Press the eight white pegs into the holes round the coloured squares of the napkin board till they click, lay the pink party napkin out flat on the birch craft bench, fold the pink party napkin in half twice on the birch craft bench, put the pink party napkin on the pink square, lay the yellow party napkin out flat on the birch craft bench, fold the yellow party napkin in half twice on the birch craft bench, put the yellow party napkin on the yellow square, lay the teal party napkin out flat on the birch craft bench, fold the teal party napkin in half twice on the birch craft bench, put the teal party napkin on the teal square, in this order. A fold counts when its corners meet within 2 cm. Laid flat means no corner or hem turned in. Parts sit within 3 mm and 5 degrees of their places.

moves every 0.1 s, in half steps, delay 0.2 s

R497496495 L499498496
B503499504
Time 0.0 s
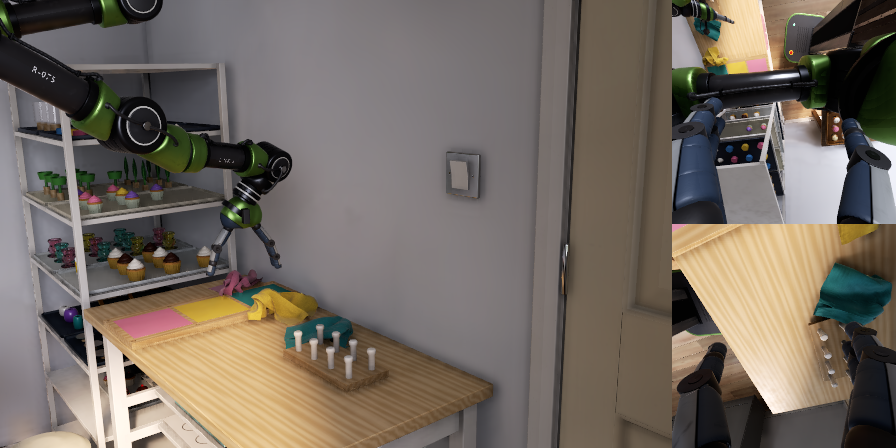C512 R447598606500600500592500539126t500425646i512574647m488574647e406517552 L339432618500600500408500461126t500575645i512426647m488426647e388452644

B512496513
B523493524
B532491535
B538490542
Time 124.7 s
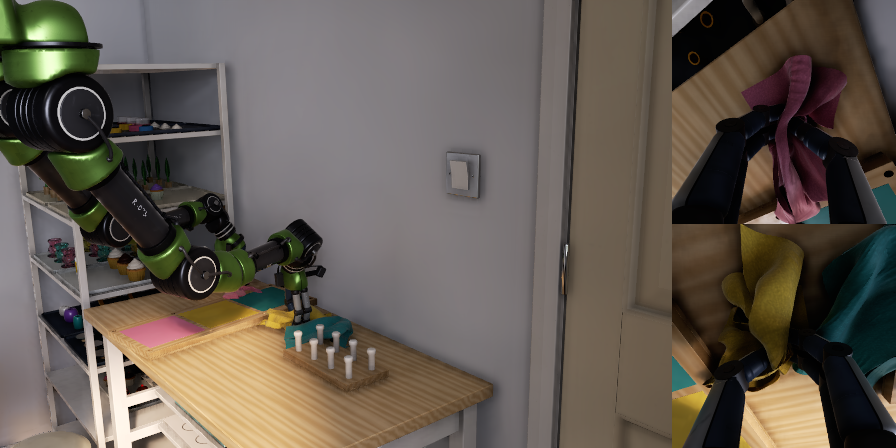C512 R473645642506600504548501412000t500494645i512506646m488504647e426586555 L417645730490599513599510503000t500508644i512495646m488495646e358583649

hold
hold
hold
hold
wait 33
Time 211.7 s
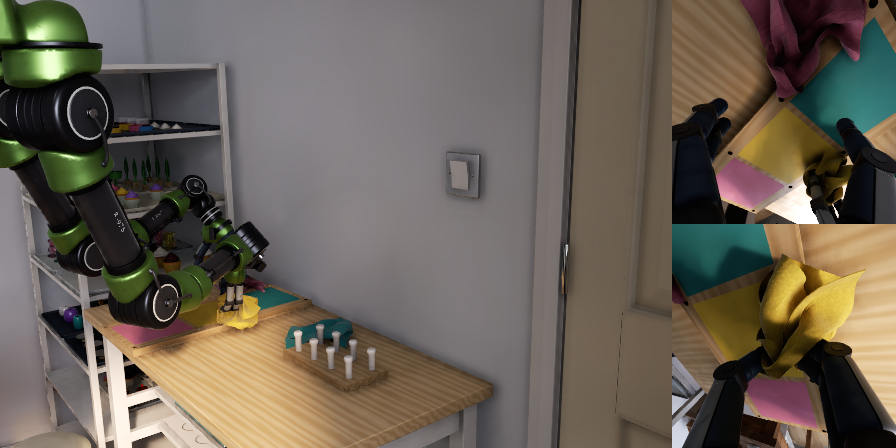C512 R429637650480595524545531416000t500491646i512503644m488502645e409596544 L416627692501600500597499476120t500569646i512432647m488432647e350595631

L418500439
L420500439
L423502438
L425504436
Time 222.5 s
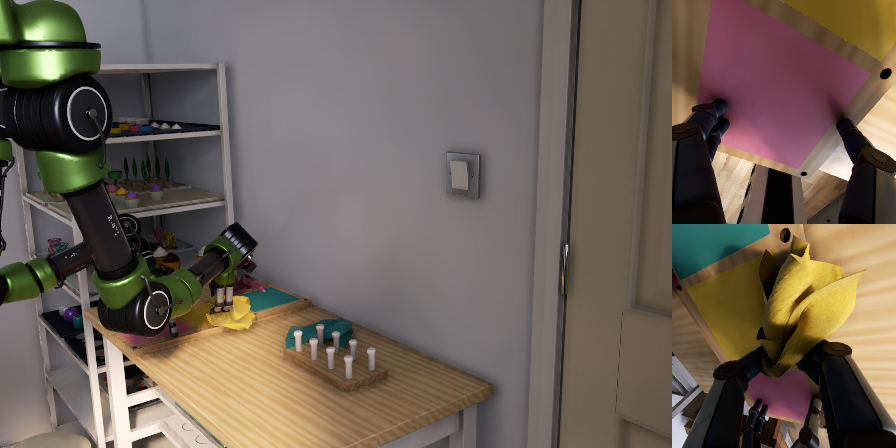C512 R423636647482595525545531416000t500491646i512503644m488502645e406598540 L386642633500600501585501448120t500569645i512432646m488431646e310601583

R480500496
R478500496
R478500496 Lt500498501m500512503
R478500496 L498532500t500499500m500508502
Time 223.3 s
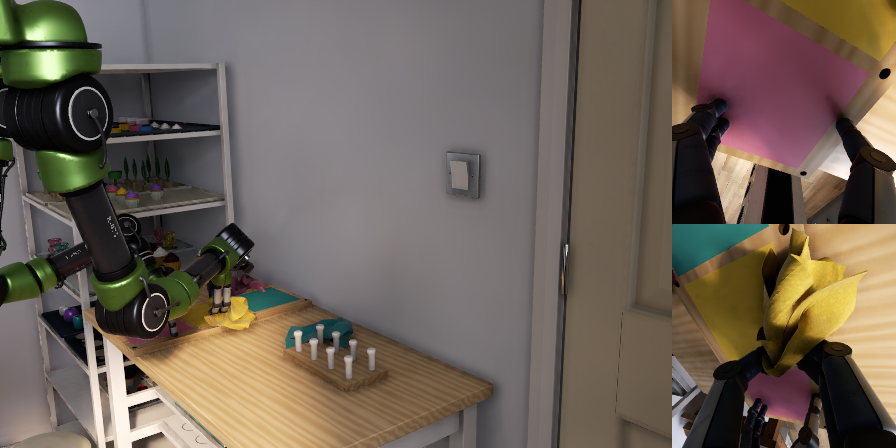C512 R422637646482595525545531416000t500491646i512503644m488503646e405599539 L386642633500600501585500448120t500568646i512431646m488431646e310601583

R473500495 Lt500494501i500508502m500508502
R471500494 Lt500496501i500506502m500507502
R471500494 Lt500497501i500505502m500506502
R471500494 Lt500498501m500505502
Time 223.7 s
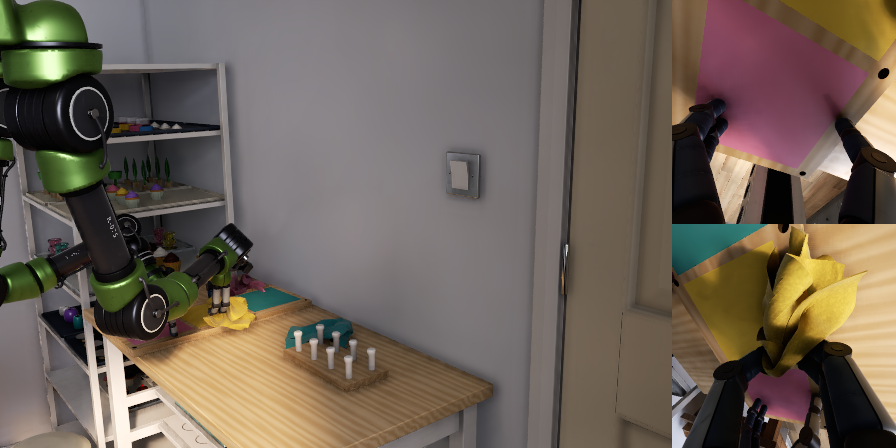C512 R422637646483595526545531416000t500491646i512503644m488503646e405599538 L386642633500600500585500448120t500567646i512430645m488429645e310601583

R469500494 Lt500499501i500504502
R469500494 Lt500500501m500504502
R469498492
R467498493
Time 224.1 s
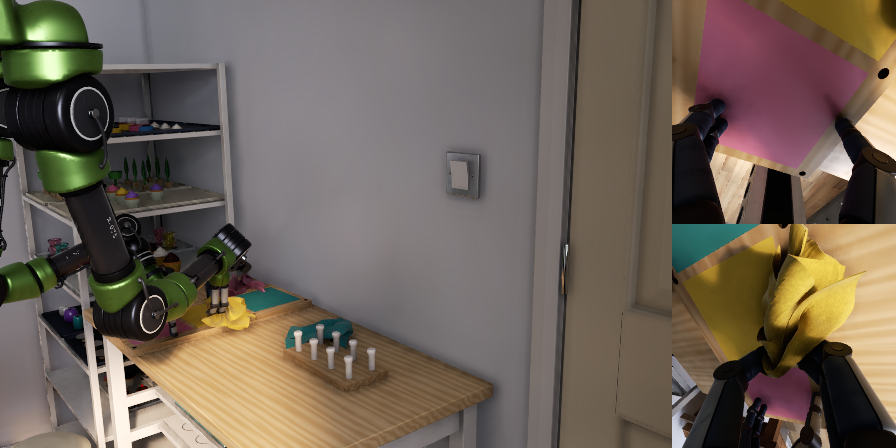C512 R421637646483595526545531416000t500491646i512503644m488504646e404599538 L386642633500600500585500448121t500567646i512430645m488429645e310601583

R467498493 Lt500501500i500503501
R465500493 Lm500504501
R465500491
R467500491
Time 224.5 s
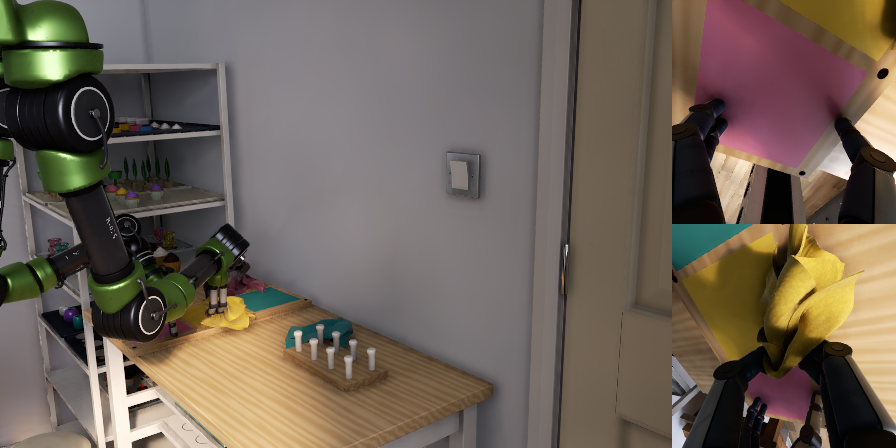C512 R420637645483595526545531416000t500492646i512503644m488505647e404599537 L386642633501600500585500448121t500567646i512430646m488429646e310601583

R473498493
R474500495497498504500t500535476 L496530501
R473500495
hold
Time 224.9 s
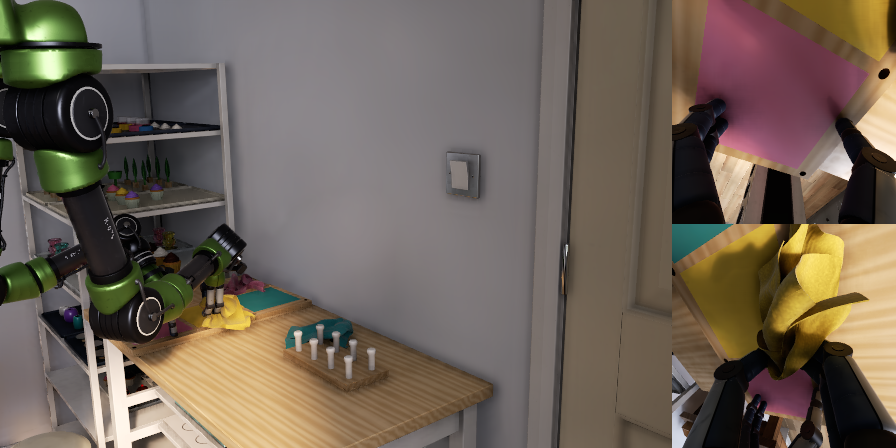C512 R418637645483595526545531416000t500492646i512504644m488505646e403600536 L386642633500600500585500448121t500568646i512430645m488430645e310601583

R471500492
R469500492
R467500491
hold
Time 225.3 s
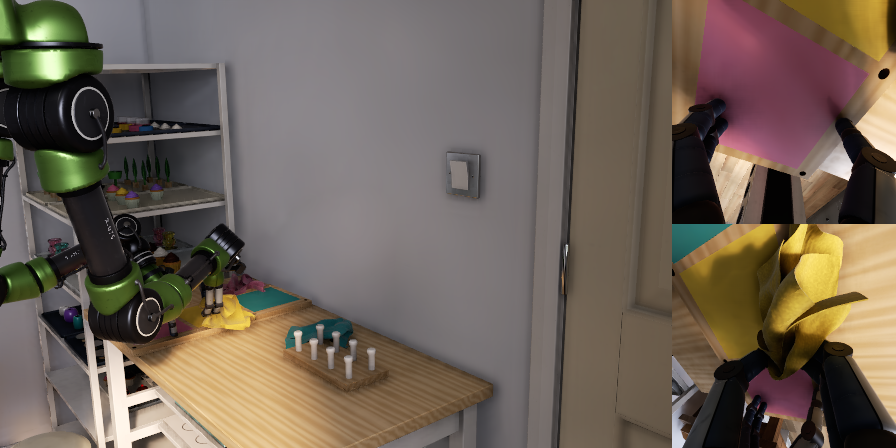C512 R418637644484595526545530416000t500492646i512504644m488505647e403600536 L386642633500600500585500448121t500568646i512430645m488430645e310601583

R467498491
R465498491
R465498491
hold
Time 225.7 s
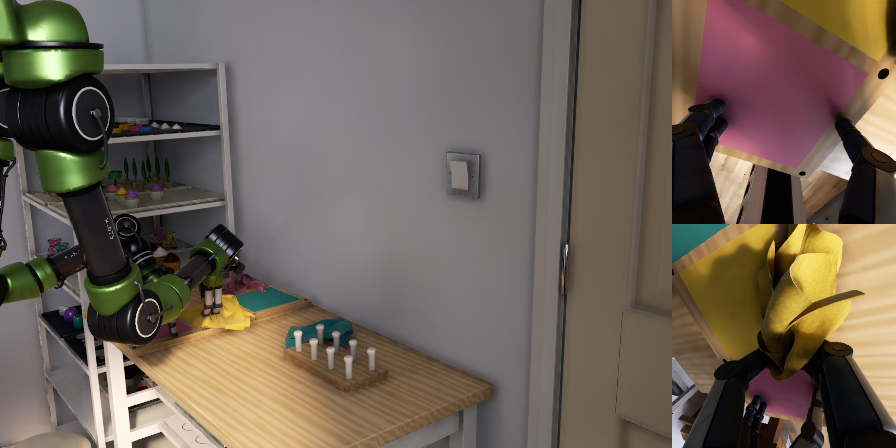C512 R417637644485595526545530416000t500492646i512504644m488505647e402600535 L386642633500600500585500448121t500567646i512430645m488429645e309600583

hold
R496498501500500500500
hold
hold
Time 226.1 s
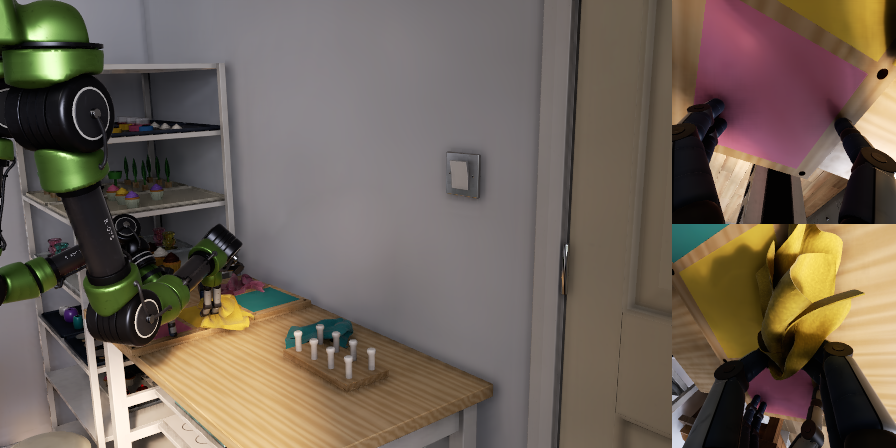C512 R417637644485595526544530416000t500493646i512504644m488505647e402600535 L386642633501600500585499448121t500567646i512429645m488429645e309600582

hold
R488500498i500477488
hold
hold
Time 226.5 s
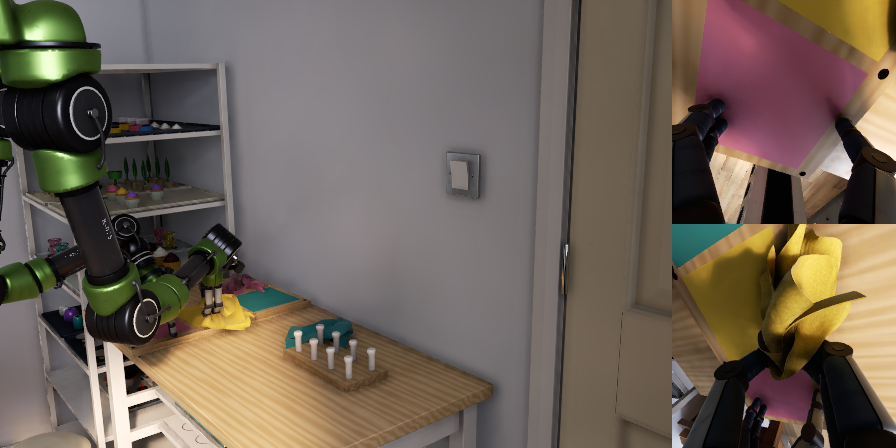C512 R418636644487595527544530415000t500492646i512504644m488505647e402600535 L386642633501600500585500448121t500568646i512429645m488429645e310601583

hold
hold
hold
hold
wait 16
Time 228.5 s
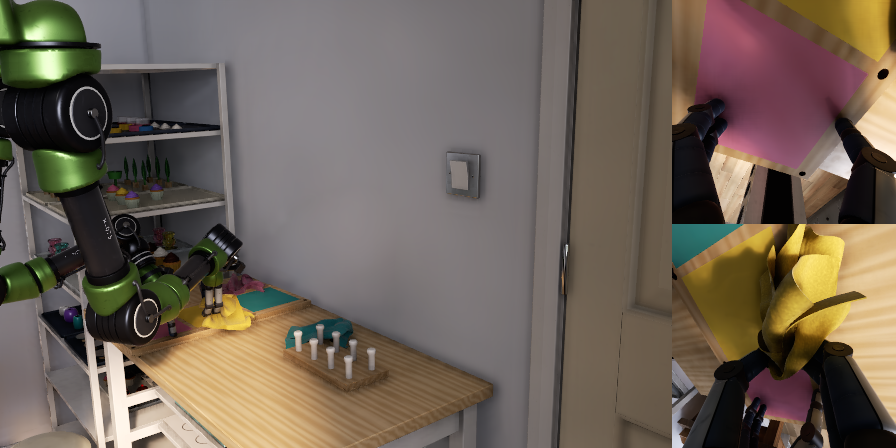C512 R418636644486595527544530415000t500492646i512504644m488505647e402600535 L386642633501600500585499448121t500567646i512429645m488429645e310601583

hold
hold
hold
hold
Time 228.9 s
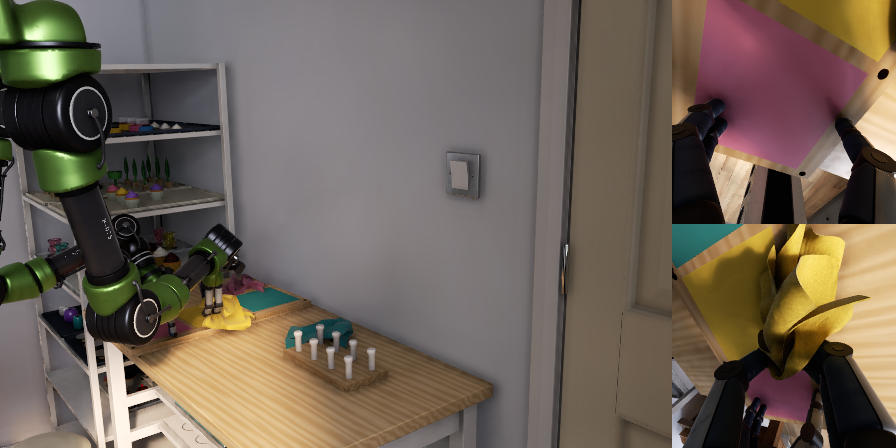C512 R418636644486595527544530415000t500493646i512504644m488505647e402600535 L386642633501600500585499448121t500567646i512429645m488429645e310601583

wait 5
R490500498
R495500495
R498500491
R500500490
R502500490497498504500
R504500491
R506500491499498506500
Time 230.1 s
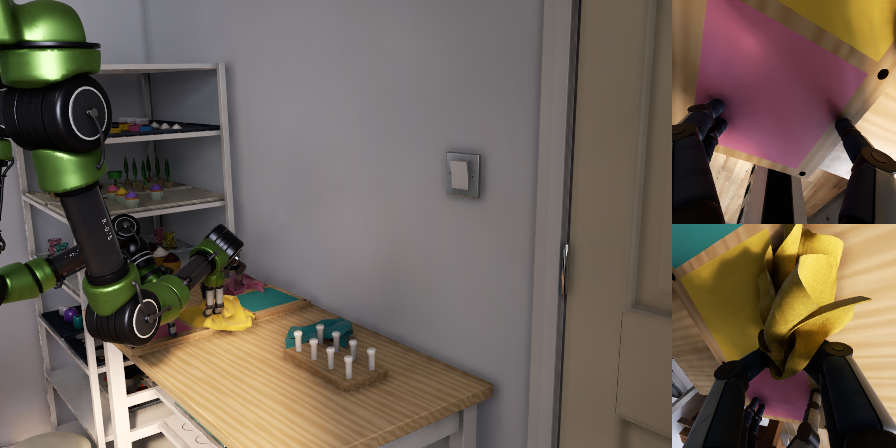C512 R419636643486595527544530416000t500493646i512504644m488505647e403600535 L386642633501600500585499448121t500567646i512429645m488429645e310601583

R506500491
R506500491499498504500
R508500491
R510502492498498502500 L500532502
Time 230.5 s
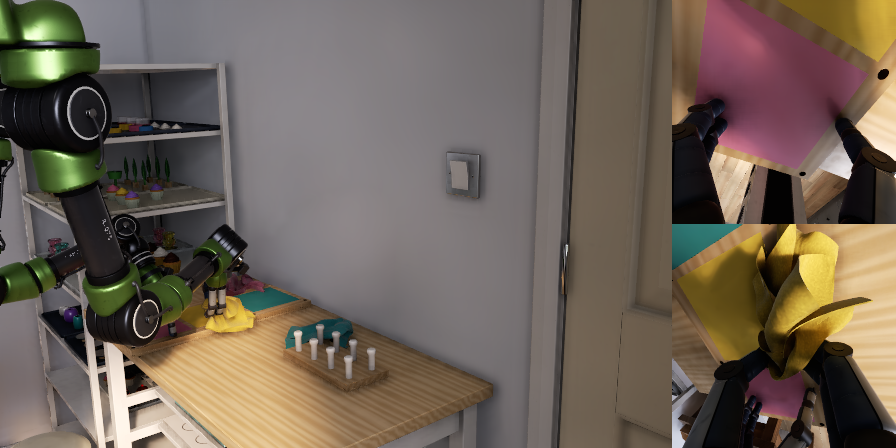C512 R420636642484595526544530416000t500493646i512504644m488505647e403600534 L386642633501600500585500448121t500568646i512429645m488429645e310601583

R510502492497498504500
R510502492
R512502492
R512502492500498502500
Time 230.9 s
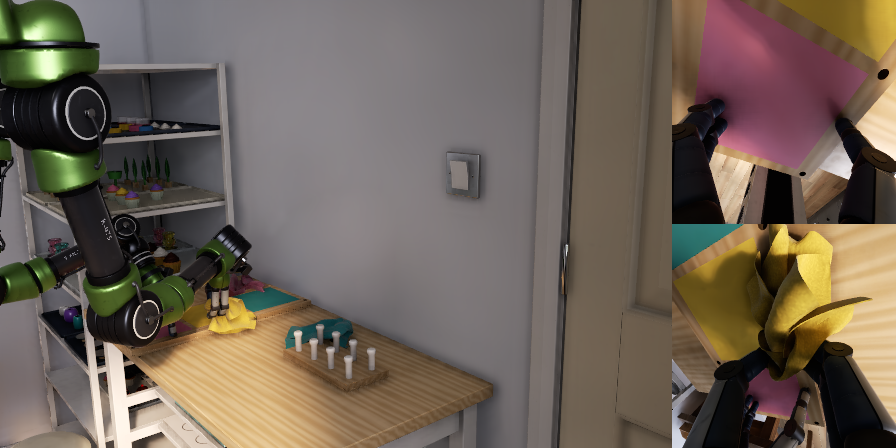C512 R422636640483595525545530416000t500493646i512504644m488505647e404600534 L386642633501600500585500448121t500568646i512429645m488429645e310601583

R514502493
R512502492
R512504492
R513504494497498504500
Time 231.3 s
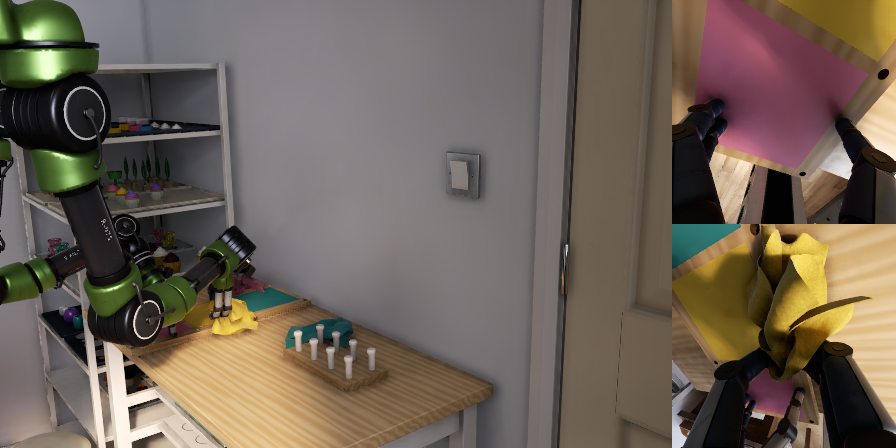C512 R424637639482595525545531416000t500493646i512504644m488505647e404600534 L386642633501600500585500448121t500568646i512429645m488429645e310601583

R513504494
R515502495
R513504494498500500500
R514504493496500499500
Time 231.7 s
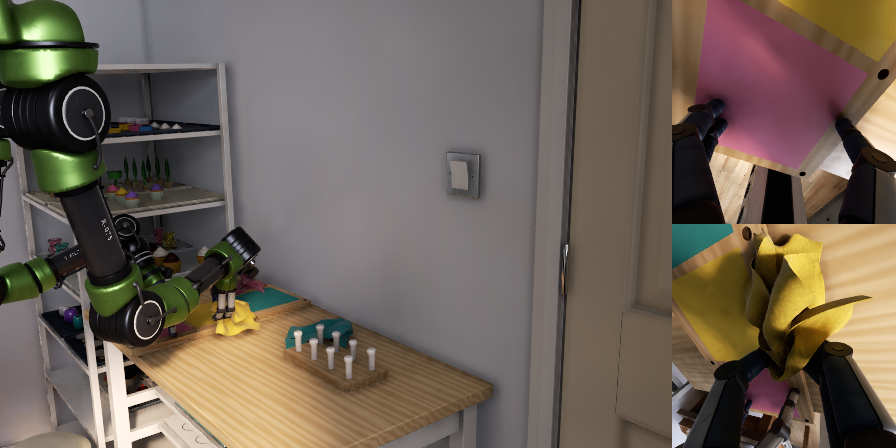C512 R426637637481595524545531416000t500493646i512504644m488505647e405600534 L386642633501600500585500448121t500568646i512429645m488429645e310601583

R514504493
R514504493496500497500
R513504494496500497500
R513504494495500497500
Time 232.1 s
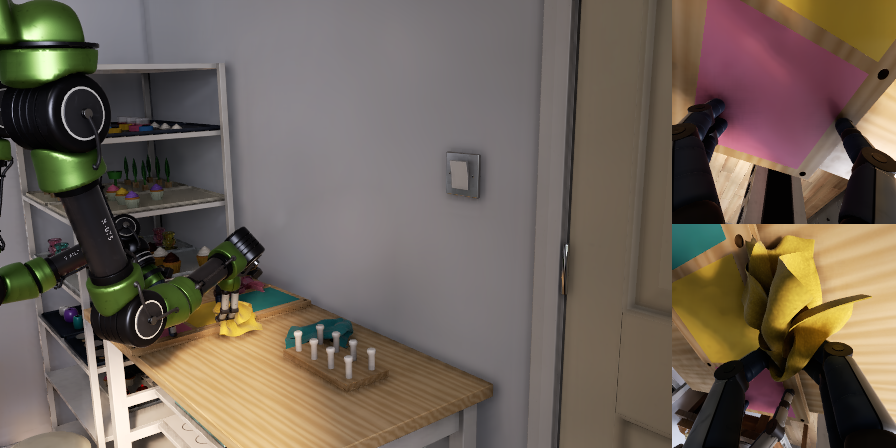C512 R428637636481595523546529416000t500493646i512504644m488505646e406600534 L386642633501600500585500448121t500568646i512429645m488429645e310601583

R513504494495500497500
R513506494495500497500
R513506494495500497500
R513506496495500497500
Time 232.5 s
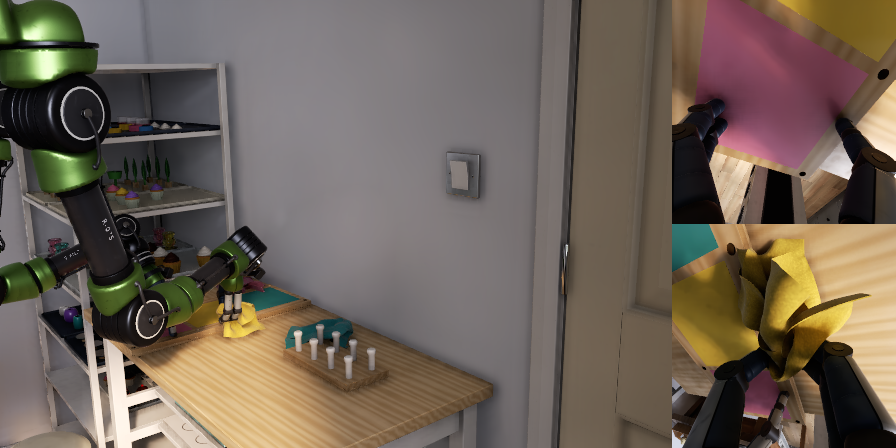C512 R430638635483596521546527415000t500493646i512504644m488505646e406600534 L386642633501600500585500448121t500568646i512429645m488429645e310601583

R513504496495500497500
R513506496495500497500
R513506496495500497500
R513506496495500497500
